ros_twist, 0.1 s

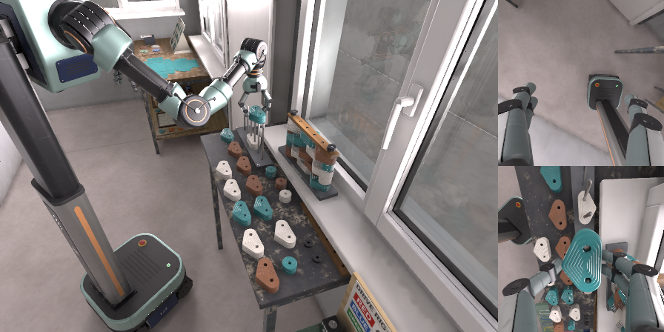R 517 -424 237, 4 -1 -100, 83 -55 4, 52, tips 0 -35 145, 12 34 147, -12 34 146. L 425 326 176, 0 0 -100, 0 -100 0, 126, tips 0 75 145, 12 -74 147, -12 -74 147. Base. Camera -296 -1039 782, 61 49 -62, 62 -78 0

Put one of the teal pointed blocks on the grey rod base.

right_twist: {linear: {x: 0.037, y: -0.027, z: -0.026}, angular: {x: 0.04, y: 0.07, z: -0.01}}
right_gripper: {position: 0.038}
right_thumb: {thumb_x: 0.000, thumb_y: 0.000, thumb_z: 0.000}
right_index: {index_x: 0.000, index_y: 0.000, index_z: 0.000}
right_middle: {middle_x: 0.000, middle_y: 0.000, middle_z: 0.000}
left_twist: {linear: {x: 0.000, y: 0.000, z: 0.000}, angular: {x: 0.00, y: 0.00, z: 0.00}}
left_gripper: {position: 0.126}
left_thumb: {thumb_x: 0.000, thumb_y: 0.000, thumb_z: 0.000}
left_index: {index_x: 0.000, index_y: 0.000, index_z: 0.000}
left_middle: {middle_x: 0.000, middle_y: 0.000, middle_z: 0.000}
cmd_vel: {linear: {x: 0.000, y: 0.000}, angular: {z: 0.00}}
